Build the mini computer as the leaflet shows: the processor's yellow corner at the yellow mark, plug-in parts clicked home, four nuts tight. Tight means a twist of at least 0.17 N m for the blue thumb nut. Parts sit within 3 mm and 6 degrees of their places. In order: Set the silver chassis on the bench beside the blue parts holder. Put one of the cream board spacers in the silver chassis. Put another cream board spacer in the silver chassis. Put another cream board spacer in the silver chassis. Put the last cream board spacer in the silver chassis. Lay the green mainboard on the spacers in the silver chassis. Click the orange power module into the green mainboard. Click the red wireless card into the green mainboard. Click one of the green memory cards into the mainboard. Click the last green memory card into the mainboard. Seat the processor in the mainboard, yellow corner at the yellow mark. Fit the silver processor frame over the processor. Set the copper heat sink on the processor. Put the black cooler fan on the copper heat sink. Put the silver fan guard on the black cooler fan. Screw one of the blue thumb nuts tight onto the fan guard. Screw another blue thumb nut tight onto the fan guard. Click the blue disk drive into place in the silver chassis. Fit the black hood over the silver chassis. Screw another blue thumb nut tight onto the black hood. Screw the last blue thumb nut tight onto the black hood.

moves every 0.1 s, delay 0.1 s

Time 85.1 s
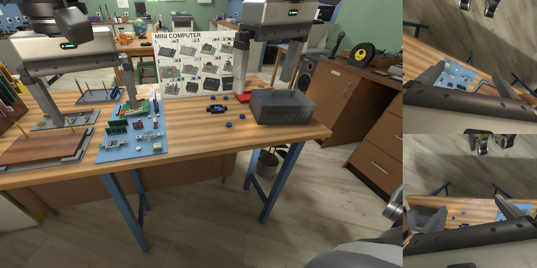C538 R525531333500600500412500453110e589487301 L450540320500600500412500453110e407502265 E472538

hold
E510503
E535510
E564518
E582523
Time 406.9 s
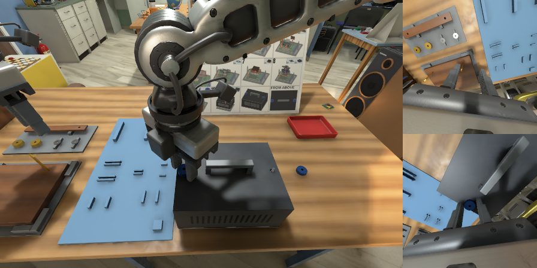C544 R488569300500600500580500440030e556491306 L412558318500600500587500452044e373512258 E494545

R500500500500448500500
R500500500500448500500
R500500500500448500500
R500500500500447500500e501510504
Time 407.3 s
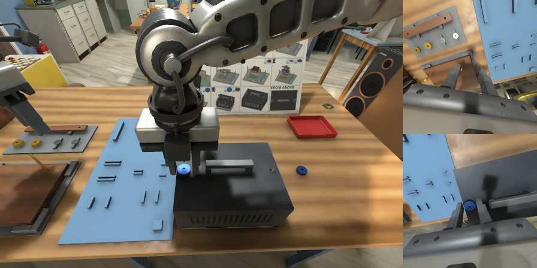C544 R488569300500600500599500513030e557498309 L412558318500600499587500452044e373512258 E494545

R500500500500447500500
R499500500501448500500
R499500500500448500500
R500500500500448500500
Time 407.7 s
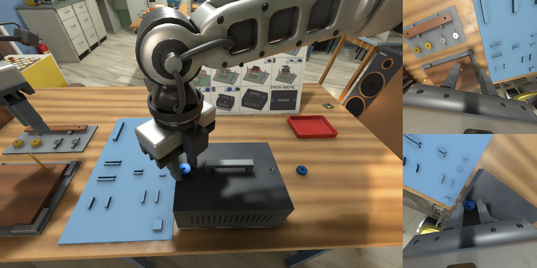C544 R488569300500600501562500579030e558502311 L412558318500600499587500452044e373511258 E494545

R500500500500448500500
R500500500500448500500
R500500500500448500500e500507502
R500501500500448500500
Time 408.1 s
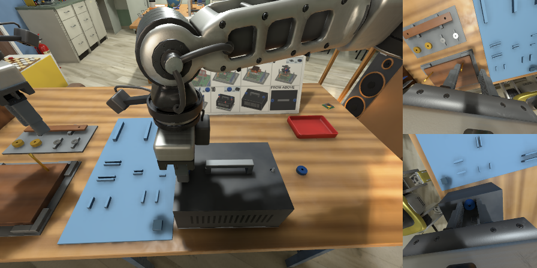C544 R487568300500600500490500599030e558508313 L412558318500600499587500452044e373511258 E494545

R500500500500459500500
R500500500500479500500
hold
hold
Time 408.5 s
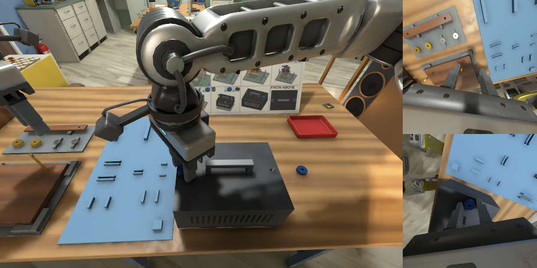C544 R487569300499600500438500578030e558510313 L412558318500600499587500452044e373511258 E494545

R500500500500501500470
hold
hold
hold
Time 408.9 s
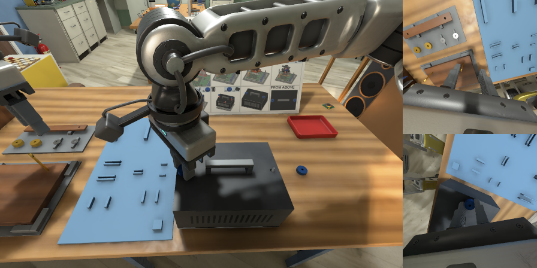C544 R487569300500600500438500578022e558510314 L412558318500600499587500452044e373511258 E494545

R499500500500512500500
R500500500500532500500
R500500501500548500500
R500500501500553500500
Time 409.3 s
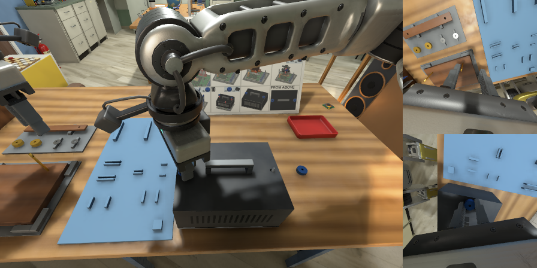C544 R487569300500600500463500593023e558509313 L412558318500600499587500452044e373511258 E494545

R500500500500553500500e500487496
R500500501501553500500
R500500501501553500500
R500500501500554500500
